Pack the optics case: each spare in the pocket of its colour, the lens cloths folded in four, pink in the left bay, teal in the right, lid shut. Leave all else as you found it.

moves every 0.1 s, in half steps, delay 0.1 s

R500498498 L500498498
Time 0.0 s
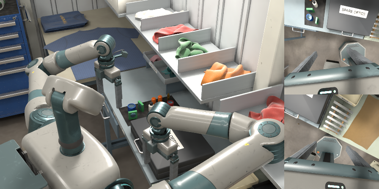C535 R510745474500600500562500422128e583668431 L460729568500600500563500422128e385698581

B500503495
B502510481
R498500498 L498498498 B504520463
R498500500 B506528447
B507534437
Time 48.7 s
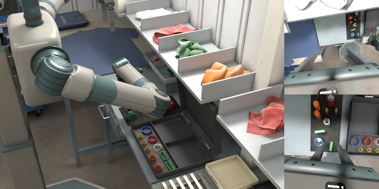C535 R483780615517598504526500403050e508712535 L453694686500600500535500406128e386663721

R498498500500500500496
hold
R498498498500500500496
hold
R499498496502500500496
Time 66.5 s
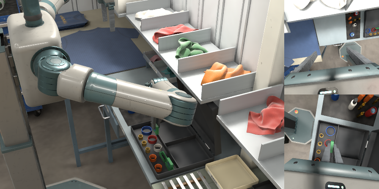C535 R511774567493598516592500538011e525677477 L453694686500600500535500406128e385663722

R535500366500506500500
R534502368500506500500e460478383
R529516387500506502500
R522528415
R512536447
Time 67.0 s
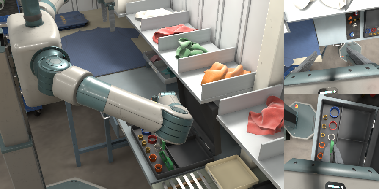C535 R518776544493598517594500535011e518674456 L453694685500600500535500406128e385663722

R505534472498502500500
hold
R499512496
hold
hold
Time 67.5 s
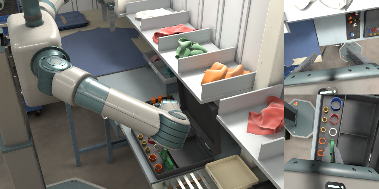C535 R518781541494598516594501534011e516676454 L453694685500600500535500406128e385663721

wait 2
R500500500
R500504500
R500512500
R500520498
R498524498
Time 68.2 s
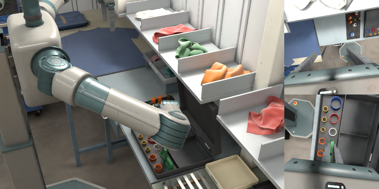C535 R519782541494599516594501534011e516677455 L453694685500600500535500406128e385663722

R498526498
R498522500
R498520498
hold
R498506498
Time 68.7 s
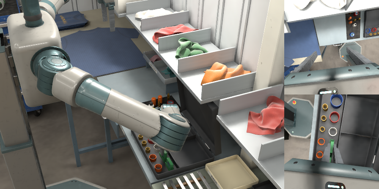C535 R519787541494598516594501534011e516680456 L453694685500600500535500406128e385663722

hold
hold
hold
R500500498500500500511
hold
hold
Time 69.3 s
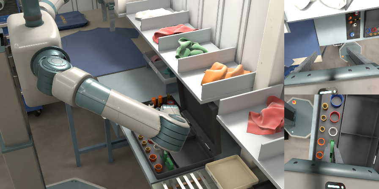C535 R519787541494598516594501534022e516680456 L453694685500600500535500406128e385663722

R498498500
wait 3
R498484500
R498468500
R498456498
R498454498
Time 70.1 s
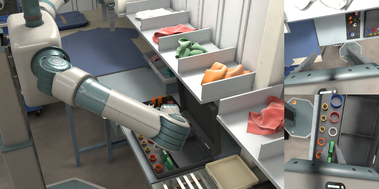C535 R519785541494598516594501534022e516678455 L453694685500600500535500406128e385663721

R498464498
Re504484501
hold
hold
hold
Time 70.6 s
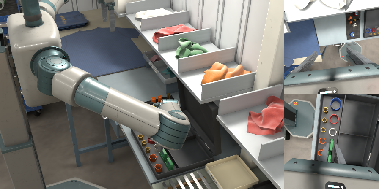C535 R519780541494598516594501534022e517676454 L453694685500600500535500406128e385663722

hold
R494492513500500500534
R486486530
R477478559
R467476581
